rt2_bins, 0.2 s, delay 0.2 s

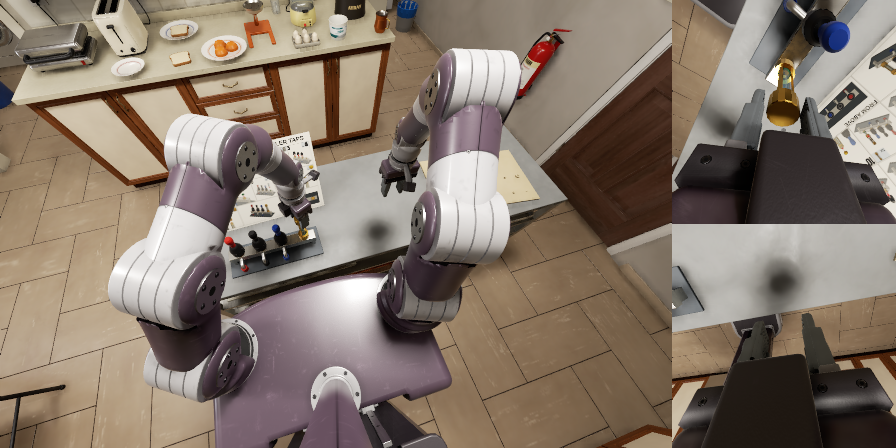R 394 -308 1076, 0 1 -100, 1 -100 -1, 40. L 401 -10 1023, -1 0 -100, 90 43 -1, 43. Base. Camera 4 -19 1713, 45 -12 -89, -27 -96 0

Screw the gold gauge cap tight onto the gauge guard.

0 128 128 128 128 128 128 146 128 128 128 128 128 128 163 128 128 128
